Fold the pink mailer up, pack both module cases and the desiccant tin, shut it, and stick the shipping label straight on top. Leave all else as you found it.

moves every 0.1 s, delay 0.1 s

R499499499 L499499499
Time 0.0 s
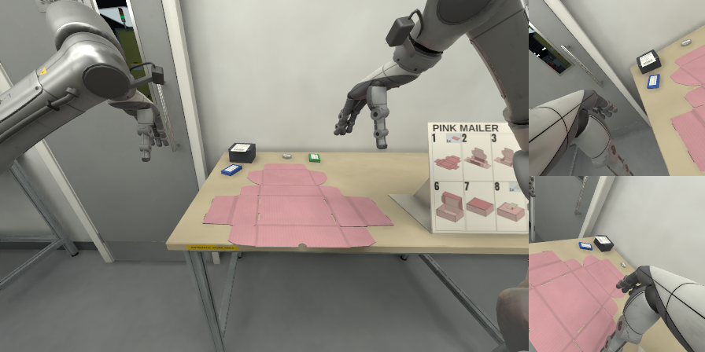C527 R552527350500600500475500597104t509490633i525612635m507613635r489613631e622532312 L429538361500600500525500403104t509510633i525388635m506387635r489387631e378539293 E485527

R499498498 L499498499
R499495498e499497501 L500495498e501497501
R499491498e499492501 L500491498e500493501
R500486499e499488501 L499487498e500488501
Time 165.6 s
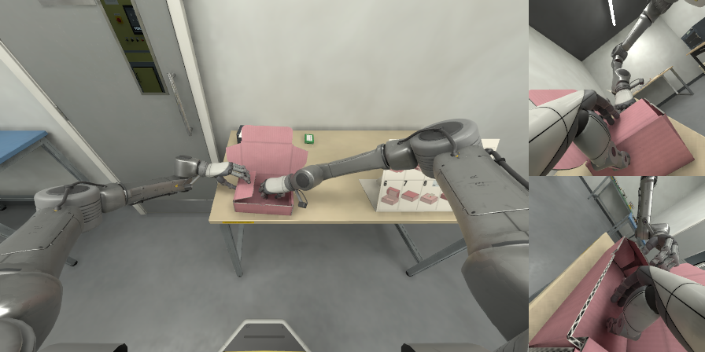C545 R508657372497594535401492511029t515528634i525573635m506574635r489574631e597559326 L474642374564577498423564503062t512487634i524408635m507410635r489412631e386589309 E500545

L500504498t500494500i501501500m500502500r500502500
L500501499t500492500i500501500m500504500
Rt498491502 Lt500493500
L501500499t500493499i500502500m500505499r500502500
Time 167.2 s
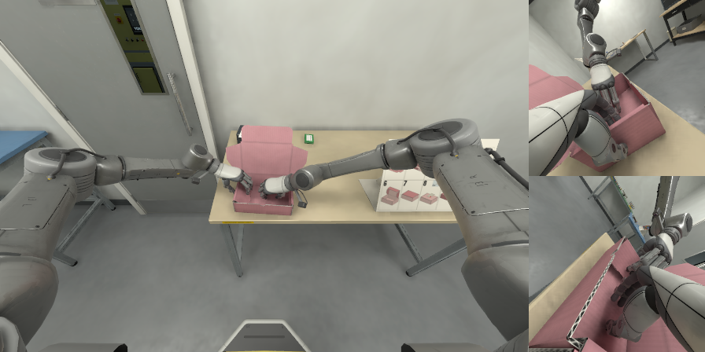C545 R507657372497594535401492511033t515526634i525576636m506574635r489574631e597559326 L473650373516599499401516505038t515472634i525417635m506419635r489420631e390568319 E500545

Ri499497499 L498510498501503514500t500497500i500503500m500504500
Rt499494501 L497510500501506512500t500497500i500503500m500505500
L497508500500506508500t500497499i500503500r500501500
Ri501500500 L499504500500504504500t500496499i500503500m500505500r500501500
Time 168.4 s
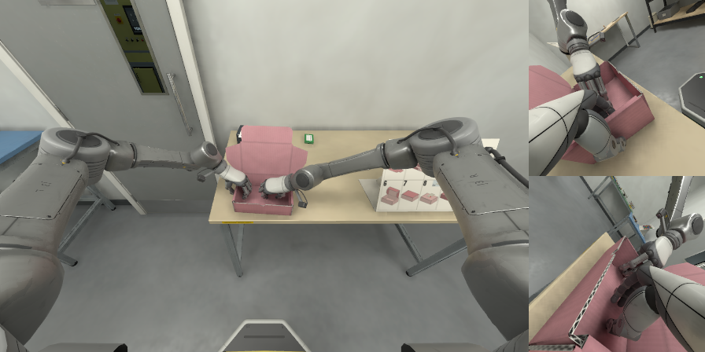C545 R508656372497594535401493511029t515528634i525573636m506574635r489574631e597558326 L471655373499600500401499512020t517463632i525426635m506426635r489425631e397562324 E500545

Ri500502500 Lt500489497i499507499r500502499
Lt500488496i500508498m500507498r500503499
Ri501503500 Lt500486496i500509498m500508498
Ri500501500 Lt501485495i499509498
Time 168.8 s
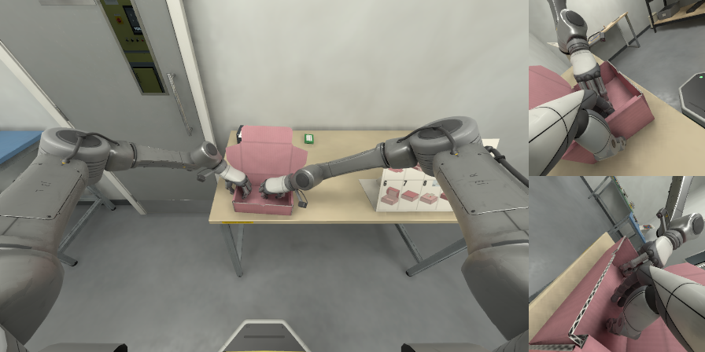C545 R508657372497594535401493511030t515528635i525574636m506574635r489574631e596558326 L471655373499600500401499512018t517462633i525427635m506427635r489428630e397562324 E500545

Ri500499500 Lt501484494i499510497m500508497r500501500
Rt499492501i500499500 L501500500t501483493i499510497m500509497r500501500
Lt501482493i499510497r500501500
Lt501482493r500501500
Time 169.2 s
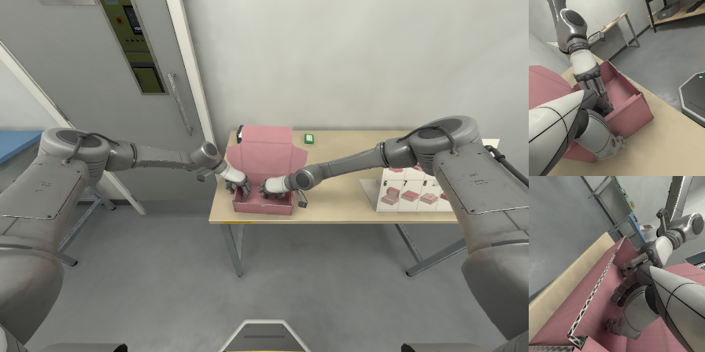C545 R508656372498594535401493511030t515527635i525574636m506574635r489574631e597558326 L471655373499600500401499512012t517459632i525431634m507431634r489429630e397563324 E500545

Rt499493500 Lt501481493i499509498r500501500
Lt501480492i499509498m499507498r500502500
Lt501479491i499510497
Lt501478491i499510497m500508498r500502500
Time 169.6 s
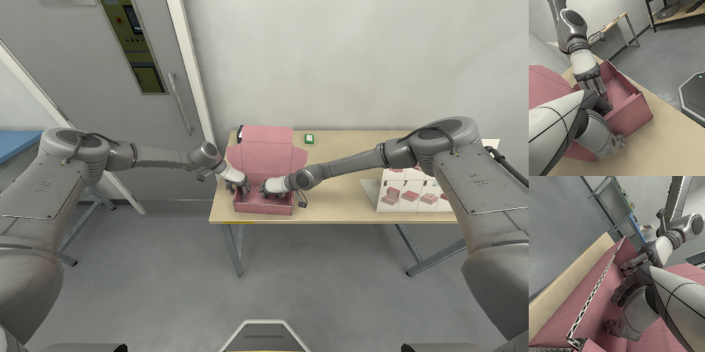C545 R508657372497594535401493511032t514525634i525572635m506574635r489574631e597558326 L471655373499600500401499512007t518457632i524434634m506434634r489431630e397562323 E500545

Rt499495501 Lt501477490i499510497r500502500
Rt499496501 Lt501477490i499509497m500506498r500502500
Rt499497501i501502500 Lt501477489i499510497m499507497r500502500
Lt501476489i499511497m499508497r500502500
